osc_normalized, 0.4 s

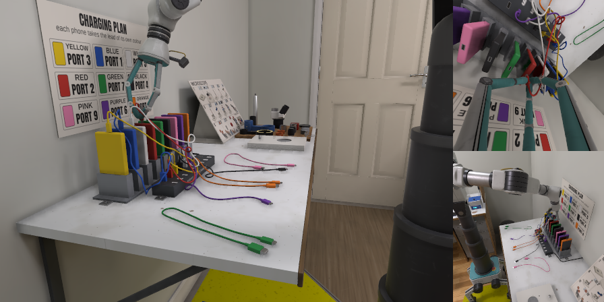R 680 -128 186, 17 28 -94, -8 96 27, 0, tips 0 -8 194, 3 4 199, -3 4 200. Base. Camera 214 562 286, 30 -92 -25, -95 -30 -2

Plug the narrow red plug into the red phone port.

[-0.002, -0.005, -0.021, 0.000, 0.000, 0.000, 0.22, 0.000, 0.000, 0.000, 0.000, 0.000, 0.000, 0.000, 0.000, 0.000, 0.000, 0.000, 0.000]
